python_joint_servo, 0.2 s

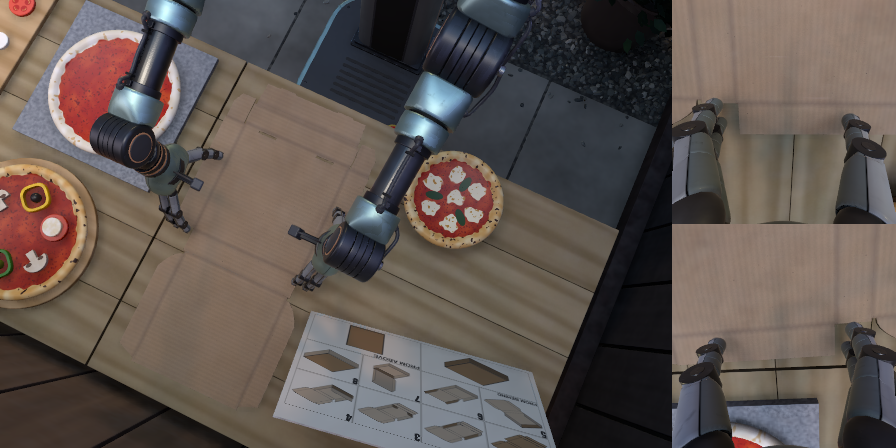R joints 42 -4 37 13 -79 0, 604 -129 36, -1 27 -96, 100 0 -1, 126, tips 0 -75 145, 12 74 147, -12 74 147. L joints 42 -5 37 13 -79 0, 604 124 36, -2 -28 -96, -100 1 2, 126, tips 0 75 146, 12 -74 147, -12 -74 147. Torso joints 822. Base. Camera 701 208 1086, -14 -7 -99, -44 90 0
right.servo_j([0.726, -0.075, 0.647, 0.227, -1.380, 0.007])
right.gripper.move(0.126)
right.move_thumb(0.000, -0.075, 0.145)
right.move_index(0.012, 0.074, 0.147)
right.move_middle(-0.012, 0.074, 0.147)
left.servo_j([0.729, -0.082, 0.639, 0.224, -1.376, 0.008])
left.gripper.move(0.126)
left.move_thumb(0.000, 0.075, 0.146)
left.move_index(0.012, -0.074, 0.147)
left.move_middle(-0.012, -0.074, 0.147)
torso.move(0.822)
base.move(0.000, 0.000, 0.000)

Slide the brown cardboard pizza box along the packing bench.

right.servo_j([0.734, -0.075, 0.633, 0.228, -1.375, 0.006])
right.move_thumb(0.000, -0.075, 0.146)
right.move_index(0.012, 0.073, 0.146)
right.move_middle(-0.012, 0.073, 0.147)
left.servo_j([0.737, -0.081, 0.625, 0.225, -1.371, 0.006])
left.move_index(0.012, -0.074, 0.146)
